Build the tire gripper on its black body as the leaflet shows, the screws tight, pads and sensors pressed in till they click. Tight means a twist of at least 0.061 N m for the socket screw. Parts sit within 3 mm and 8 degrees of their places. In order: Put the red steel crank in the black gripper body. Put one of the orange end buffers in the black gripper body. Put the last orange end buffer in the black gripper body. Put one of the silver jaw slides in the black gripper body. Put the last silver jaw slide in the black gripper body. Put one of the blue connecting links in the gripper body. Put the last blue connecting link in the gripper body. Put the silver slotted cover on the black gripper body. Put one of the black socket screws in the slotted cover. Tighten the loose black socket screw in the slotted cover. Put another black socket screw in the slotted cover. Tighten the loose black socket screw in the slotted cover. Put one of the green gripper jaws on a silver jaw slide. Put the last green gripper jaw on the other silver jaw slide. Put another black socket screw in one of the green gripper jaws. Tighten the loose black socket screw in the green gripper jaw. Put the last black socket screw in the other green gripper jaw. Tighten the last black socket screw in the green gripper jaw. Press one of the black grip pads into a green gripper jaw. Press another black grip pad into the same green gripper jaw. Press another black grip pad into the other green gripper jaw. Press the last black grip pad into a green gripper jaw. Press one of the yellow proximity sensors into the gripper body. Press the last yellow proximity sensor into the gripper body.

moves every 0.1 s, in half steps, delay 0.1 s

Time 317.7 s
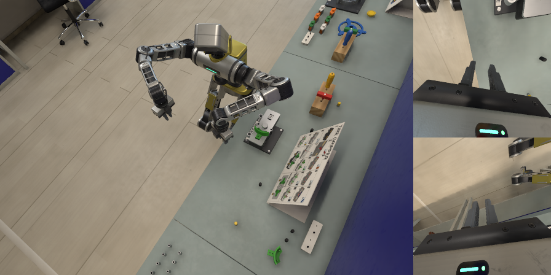C561 R411790437500600499569500573016e387742505 L482794400500600500559500419030e549733424

L499502499500500500500 B526500500
B535500500
B543500500
B550500500
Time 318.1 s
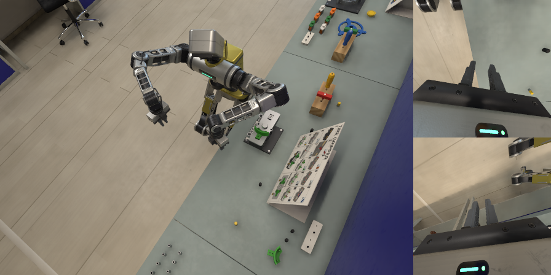C561 R402790426500600500568500573016e378742494 L474794389500600500559500419030e541733413

B556500500
B561500500
B565500500
R500500500 B568500500
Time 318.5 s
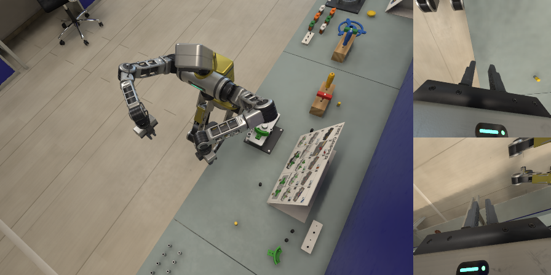C561 R386790406500600500568500573016e362742474 L458795369500600500559500419030e525733393

B570500500
B570500500
B570500500
B569500500
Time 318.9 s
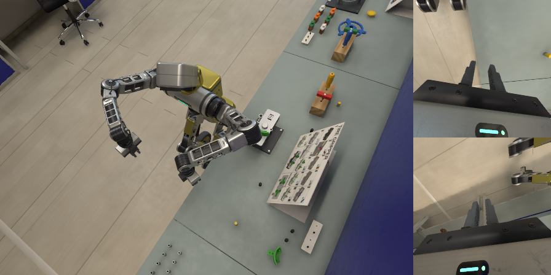C561 R365790379500600500568500573016e344742450 L437795342500600500559500419030e506733370

B566500500
B561500500
B556500501
B551500501
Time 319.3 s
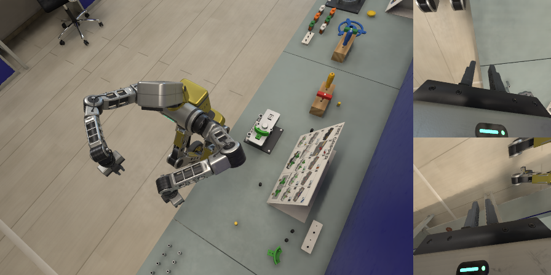C561 R351790361500600500568500573016e327742429 L423795324500600500559500419030e490733349

B544500500
B536500500
B528500500
B519500500
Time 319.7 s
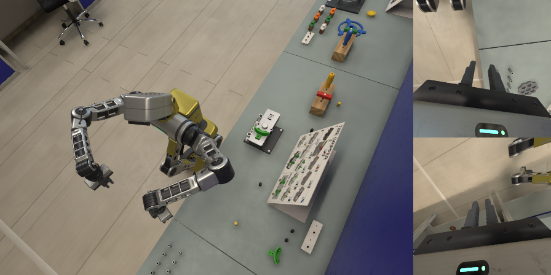C561 R341790348500600500568500573016e317742416 L413795311500600500559500419030e480733336

B510500500
B503500503
B500500513
B500500527
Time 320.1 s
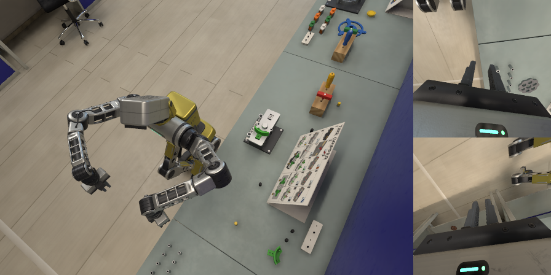C561 R340790345500600500567500574016e316742413 L413795309500600500560500420030e480733335

R501500499 L503500500 B500500541
B500500553
R501500499 L503500500 B500500563
R501500499 B501500570
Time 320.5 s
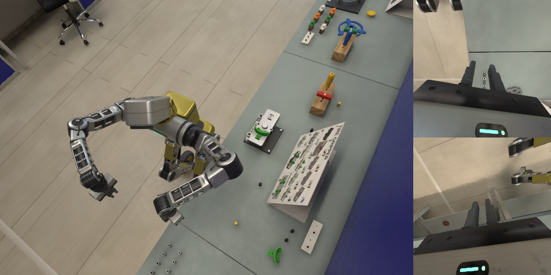C561 R355790335500600500556500583016e320742398 L432794310500600500571500430030e494733345

B501500574
B500500575
L501500501 B500500573
B500500568
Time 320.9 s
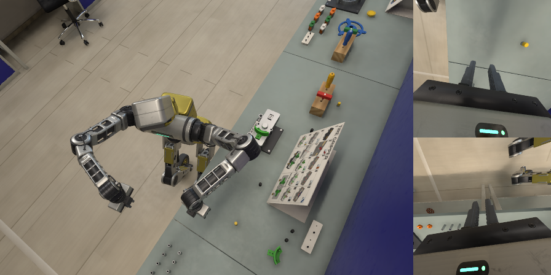C561 R378790323500600500536500593016e330742377 L458795316500600500585500447030e511733364

B500500561
L499500499 B500500551
B500500539
B500500525
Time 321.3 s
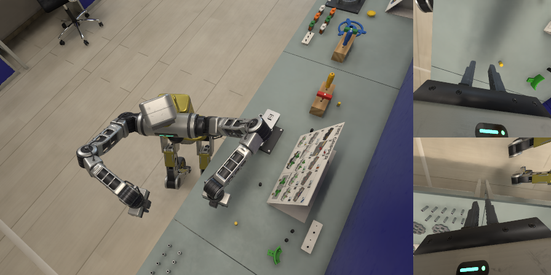C561 R395790318500600500521500598016e340742364 L476795324500600500592500461030e521733380

R497500500 L497500500 B501500511
B508500502
R497500500 L497500497 B523500499
B538500499
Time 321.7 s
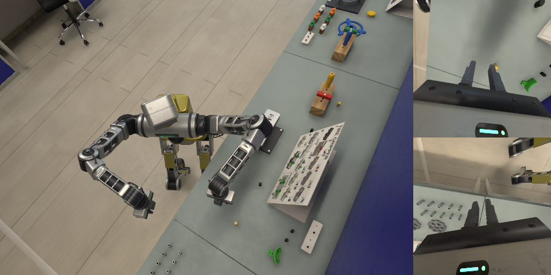C561 R397789315500600499519501598016e340742359 L477794322500600500593500463030e521733378

B546500500
B544500500
L500498503 B533500500
B515500501
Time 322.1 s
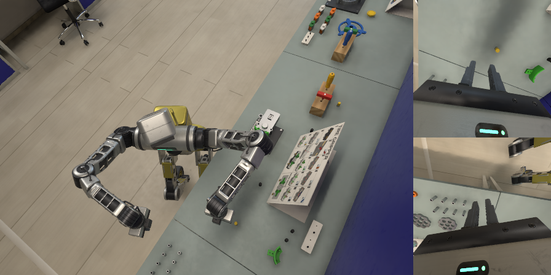C561 R395790296500600500519500598016e338742341 L475795303500600501593500463030e519733360

B502500507
B497500517
B498500522
B500500515
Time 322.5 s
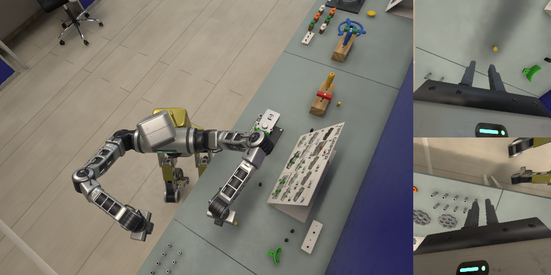C561 R399790295500600500515500599016e341742338 L479794306500600500594500467030e521733364

hold
hold
hold
hold
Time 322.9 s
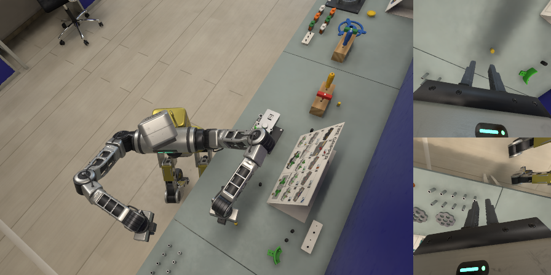C561 R400790295500600500514500599016e342742337 L480794306500600500595500468030e521733365

L529516479500472500514
L559530454500442500500
L573538444500430500500
L572536445500430500500
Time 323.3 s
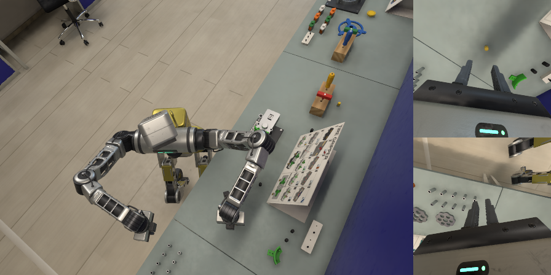C561 R400790295500600500514500599016e342742337 L490800298500600501600500501044e521735362

L570534446499430499500
L570536446499430499500
L572536445499430499500
L573536447499430499500
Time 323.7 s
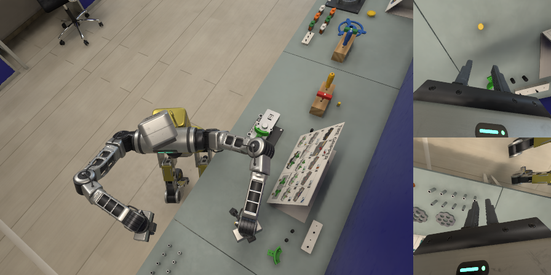C561 R400790295500600500514500599016e342742337 L505807287500600501586500551044e520738356

L570536446497430500500
L569538448497432500500
L562536452499438499500
L553534460500448500500
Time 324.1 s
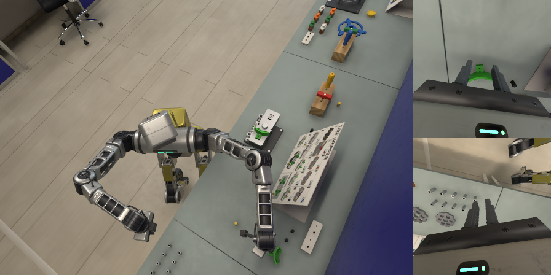C561 R400790295500600500514500599016e342742337 L520815276500600500551500586044e516745346

L535528470500464500500
L522522483499480499500
L509512492499492499500
hold
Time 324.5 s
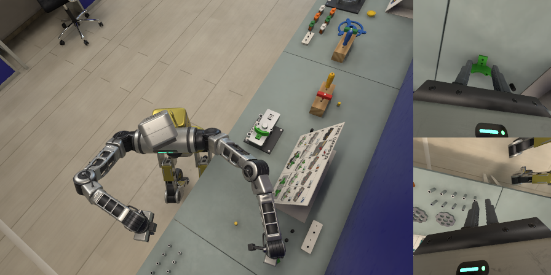C561 R400790295500600500514500599016e342742337 L526820272500600500534500594044e514750341

hold
hold
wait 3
L500518500
L501536501
